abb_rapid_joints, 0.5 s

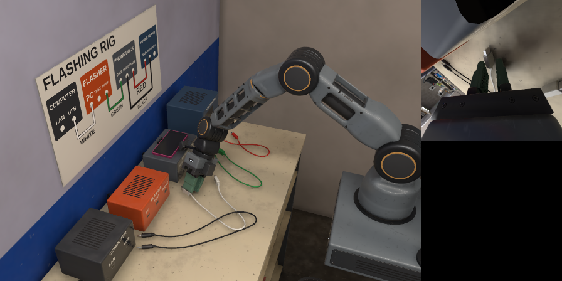R joints 5 52 89 47 40 -19, 602 44 27, 19 45 -87, -34 -80 -49, 18. Torso joints 499. Base. Camera 207 938 871, 29 -77 -57, -94 -35 0
MoveAbsJ [4.7,51.7,89.1,47.2,39.6,-19.1], vmax, fine, tool0;
g_MoveTo 18.0;
Set_torso [499.3];
Set_base [0.0,0.0,0.0];

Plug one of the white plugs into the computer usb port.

MoveAbsJ [4.7,52.5,88.8,47.6,39.2,-19.5], vmax, fine, tool0;
